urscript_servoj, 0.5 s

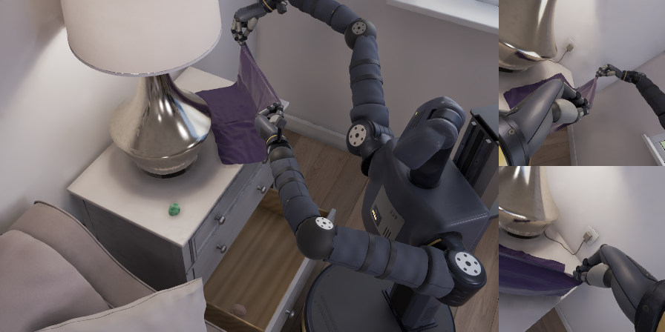R joints 34 121 -55 53 -17 65 127, 286 -780 952, 23 8 -97, 95 -21 21, 0, tips 15 44 125, 25 48 125, 7 52 127, -10 43 56, -22 42 51. L joints 107 -21 -102 82 115 7 84, 273 -423 952, -70 -70 -11, -71 70 9, 0, tips 17 -44 125, 25 -51 126, 6 -46 125, -10 -43 56, -22 -42 51. Torso joints 456. Camera 692 661 2007, -19 -63 -75, -96 28 1
servoj([0.5950, 2.1169, -0.9640, 0.9307, -0.2970, 1.1396, 2.2118]) # right
rq_move(255) # right
set_thumb([0.015, 0.044, 0.125]) # right
set_index([0.025, 0.048, 0.125]) # right
set_middle([0.007, 0.052, 0.127]) # right
set_ring([-0.010, 0.043, 0.056]) # right
set_little([-0.022, 0.042, 0.051]) # right
servoj([1.8640, -0.3587, -1.7751, 1.4290, 2.0099, 0.1184, 1.4654]) # left
rq_move(255) # left
set_thumb([0.017, -0.044, 0.125]) # left
set_index([0.025, -0.051, 0.126]) # left
set_middle([0.006, -0.046, 0.125]) # left
set_ring([-0.010, -0.043, 0.056]) # left
set_little([-0.022, -0.042, 0.051]) # left
set_torso([0.456])

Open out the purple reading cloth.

servoj([0.6065, 2.1103, -0.9787, 0.9184, -0.2955, 1.1572, 2.1995]) # right
rq_move(254) # right
set_thumb([0.019, 0.082, 0.106]) # right
set_index([0.018, 0.031, 0.116]) # right
set_middle([0.004, 0.033, 0.115]) # right
set_little([-0.021, 0.041, 0.051]) # right
servoj([1.8396, -0.3574, -1.7625, 1.4370, 2.0608, 0.0988, 1.3898]) # left
set_thumb([0.020, -0.077, 0.106]) # left
set_index([0.018, -0.033, 0.117]) # left
set_middle([0.003, -0.031, 0.114]) # left
set_ring([-0.011, -0.043, 0.056]) # left
set_little([-0.021, -0.041, 0.052]) # left
